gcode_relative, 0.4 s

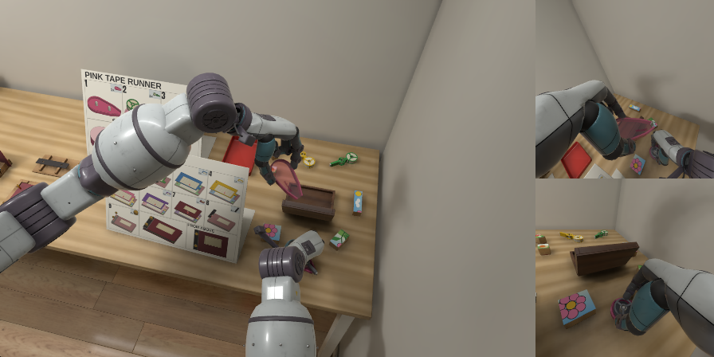R 778 -41 27, 15 29 -95, 89 -45 0, 20, tips 22 29 153, 22 86 155, 9 53 89. L 784 29 348, -7 -25 -97, -96 28 0, 30, tips 21 -23 153, 22 -91 155, 8 -56 78. Base. Camera 316 -235 1007, 51 33 -79, 56 -83 1

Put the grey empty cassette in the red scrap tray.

T1 G91 G1 X-0.1 Y0.0 Z1.5 A0.0 B0.0 C0.0 S4.5
T1 M100 (thumb) 0.1 1.8 -0.1
T1 M100 (index) 0.1 -1.8 -0.4
T1 M100 (middle) 0.1 0.1 -4.0
T2 G91 G1 X0.0 Y0.0 Z0.0 A0.0 B0.0 C0.0 S15.0
